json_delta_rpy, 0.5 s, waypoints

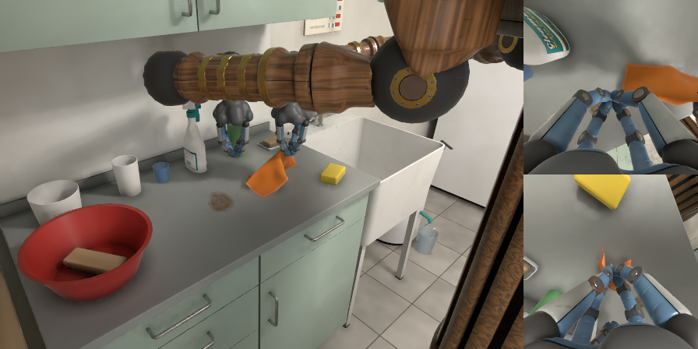R 638 -81 127, 0 0 -100, -12 99 0, 0, tips 0 -6 182, 11 3 180, 2 14 181, -12 1 182. L 754 69 127, 0 0 -100, 12 -99 0, 3, tips 0 12 177, 11 -1 179, -2 -11 177, -13 2 179. Camera -154 727 664, 66 -57 -49, -65 -76 1

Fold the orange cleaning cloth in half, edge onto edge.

{"right": {"position": {"x": 0.0, "y": 0.1, "z": -0.1}, "thumb": {"thumb_x": 0.0, "thumb_y": 19.3, "thumb_z": -10.4}, "index": {"index_x": -23.8, "index_y": -3.0, "index_z": -14.7}, "middle": {"middle_x": -1.5, "middle_y": -24.6, "middle_z": -14.8}, "ring": {"ring_x": 26.2, "ring_y": -0.5, "ring_z": -16.7}}, "left": {"position": {"x": -0.2, "y": -0.2, "z": -0.1}, "grip": 0.00, "thumb": {"thumb_x": 0.0, "thumb_y": -1.4, "thumb_z": -0.7}, "index": {"index_x": -4.3, "index_y": -0.9, "index_z": -2.2}, "middle": {"middle_x": 0.7, "middle_y": 3.0, "middle_z": -1.1}, "ring": {"ring_x": 6.8, "ring_y": -0.8, "ring_z": -3.1}}}
